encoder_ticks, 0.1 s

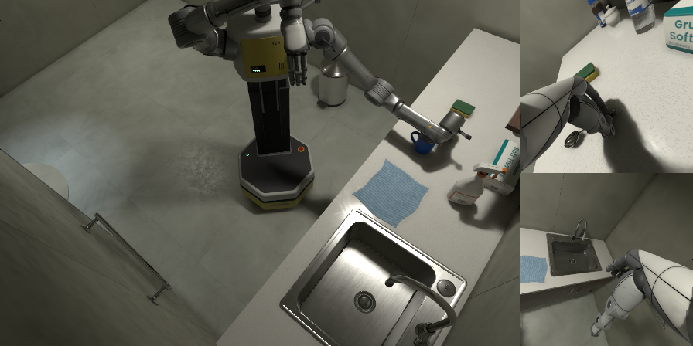R joints 130 36 -66 79 -86 103 -107, 480 91 629, 0 0 -100, 100 0 0, 104, tips 9 -10 133, 25 112 135, 7 113 135, -11 113 131. L joints 20 42 25 53 -10 -98 96, 392 833 8, 0 0 -100, 70 -71 0, 0, tips 18 -43 123, 19 -60 123, 7 -47 71, -11 -45 62. Torso joints 856. Camera 1324 -28 1404, -52 -4 -86, 7 99 -9
3531,2457,1301,2945,1068,3219,827,104,9,-10,133,25,112,135,7,113,135,-11,113,131,2279,2529,2338,2649,1929,939,3142,0,18,-43,123,19,-60,123,7,-47,71,-11,-45,62,856

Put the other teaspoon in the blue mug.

3531,2459,1302,2947,1069,3220,828,104,9,-10,133,25,112,135,7,113,135,-11,113,131,2279,2538,2348,2687,1926,900,3120,0,18,-48,121,20,-56,121,7,-48,69,-11,-45,62,856
